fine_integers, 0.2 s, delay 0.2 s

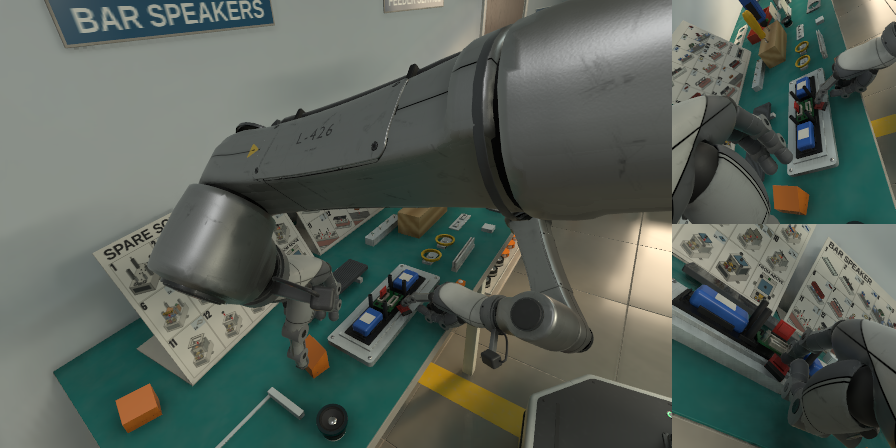R 490 212 7, 41 -17 -90, 83 -34 44, 0, tips 27 85 102, 31 119 131, 6 44 70, -10 41 63. L 566 486 218, 0 0 -100, -20 98 0, 66, tips 12 -10 134, 26 -92 135, 7 -92 135, -11 -44 71. Base. Camera 347 744 565, 48 -73 -49, -86 -49 -11
48995,21159,681,22789,15189,3486,0,2723,8534,10179,3107,11857,13084,553,4391,7011,-1044,4081,6334,56629,48589,21799,3234,-31224,61,6619,1192,-975,13363,2570,-9202,13514,665,-9225,13538,-1056,-4372,7134,0,0,0

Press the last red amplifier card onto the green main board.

49134,20673,418,22030,15975,4000,0,2738,8566,10241,3094,11870,13114,562,4361,6945,-1042,4084,6325,56625,48590,21795,3237,-31223,53,6639,1218,-980,13363,2569,-9159,13514,663,-9245,13541,-1054,-4372,7143,0,-13,4
